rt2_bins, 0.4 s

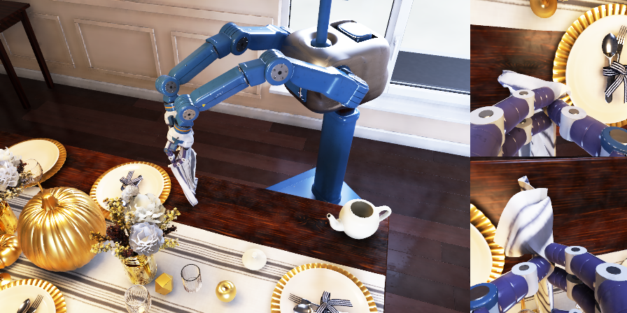R 675 12 228, -3 33 -94, -70 66 25, 0, tips 0 -7 146, 12 5 148, -12 6 148. L 736 84 228, 26 -7 -96, 68 -70 23, 0, tips 0 7 146, 12 -3 148, -12 -4 147. Camera 1003 1125 1220, -32 -66 -68, -89 46 -2

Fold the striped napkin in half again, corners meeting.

0 138 120 138 125 122 126 255 128 128 128 128 128 128 128 128 128 139 119 138 126 118 129 255 128 128 128 128 128 128 128 128 128
